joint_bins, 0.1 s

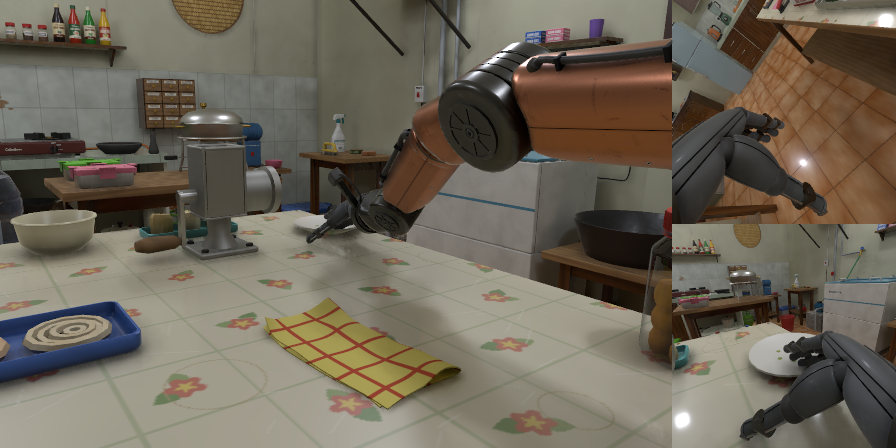R joints 91 63 -29 46 -17 -20 104, -81 -950 23, 42 -72 -54, -79 -59 18, 81, tips 13 -11 103, 18 89 104, 3 89 106, -11 90 102. L joints -43 51 -35 81 -11 26 28, 614 -6 153, 0 0 -100, -100 0 0, 81, tips 13 10 103, 18 -89 104, 3 -89 105, -11 -90 102. Torso joints 17. Camera 437 -160 232, -56 -80 -21, -82 57 1

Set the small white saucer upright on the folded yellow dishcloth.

125 124 126 139 132 122 124 255 128 128 128 128 128 128 128 128 128 128 128 128 128 128 128 128 128 128 128 255 128 128 128 128 128 128 128 128 128 128 128 128 128
